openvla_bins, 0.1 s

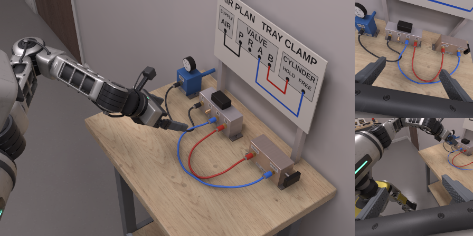R -138 231 832, -27 -28 92, 95 -26 20, 110. L -18 -11 1288, 64 18 75, 54 59 -60, 110. Base. Camera 1079, 0 -72 -70

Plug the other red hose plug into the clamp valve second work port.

done
